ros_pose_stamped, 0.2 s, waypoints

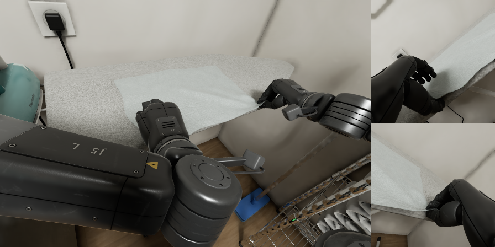R 415 -507 894, 46 -16 -87, 82 -29 49, 0, tips 16 42 124, 21 50 126, 2 47 125, -13 47 122, -28 49 110. L 433 -170 900, 54 -11 -84, -82 17 -55, 49, tips 15 -14 124, 21 -78 126, 4 -78 125, -13 -78 122, -27 -84 111. Camera 211 -51 1179, 55 -45 -70, -51 -85 15
right_pose: {position: {x: 0.4151, y: -0.5071, z: 0.8940}, orientation: {x: 0.790, y: 0.558, z: 0.145, w: 0.206}}
right_gripper: {position: 0.0000}
right_thumb: {thumb_x: 0.0161, thumb_y: 0.0417, thumb_z: 0.1245}
right_index: {index_x: 0.0208, index_y: 0.0505, index_z: 0.1257}
right_middle: {middle_x: 0.0022, middle_y: 0.0471, middle_z: 0.1251}
right_ring: {ring_x: -0.0129, ring_y: 0.0467, ring_z: 0.1219}
right_little: {little_x: -0.0280, little_y: 0.0488, little_z: 0.1095}
left_pose: {position: {x: 0.4329, y: -0.1703, z: 0.8997}, orientation: {x: -0.605, y: 0.743, z: -0.219, w: 0.181}}
left_gripper: {position: 0.0494}
left_thumb: {thumb_x: 0.0149, thumb_y: -0.0139, thumb_z: 0.1244}
left_index: {index_x: 0.0213, index_y: -0.0784, index_z: 0.1255}
left_middle: {middle_x: 0.0040, middle_y: -0.0782, middle_z: 0.1254}
left_ring: {ring_x: -0.0126, ring_y: -0.0784, ring_z: 0.1216}
left_little: {little_x: -0.0272, little_y: -0.0843, little_z: 0.1106}

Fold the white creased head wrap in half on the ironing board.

right_pose: {position: {x: 0.4153, y: -0.5072, z: 0.8935}, orientation: {x: 0.790, y: 0.559, z: 0.145, w: 0.206}}
right_thumb: {thumb_x: 0.0207, thumb_y: 0.0813, thumb_z: 0.1010}
right_index: {index_x: 0.0187, index_y: 0.0261, index_z: 0.1138}
right_middle: {middle_x: 0.0055, middle_y: 0.0367, middle_z: 0.1190}
right_little: {little_x: -0.0278, little_y: 0.0496, little_z: 0.1095}
left_pose: {position: {x: 0.4303, y: -0.1692, z: 0.8976}, orientation: {x: -0.606, y: 0.743, z: -0.219, w: 0.181}}
left_gripper: {position: 0.0413}
left_thumb: {thumb_x: 0.0149, thumb_y: -0.0179, thumb_z: 0.1244}
left_index: {index_x: 0.0213, index_y: -0.0734, index_z: 0.1255}
left_middle: {middle_x: 0.0040, middle_y: -0.0732, middle_z: 0.1254}
left_ring: {ring_x: -0.0126, ring_y: -0.0734, ring_z: 0.1216}
left_little: {little_x: -0.0279, little_y: -0.0906, little_z: 0.1089}
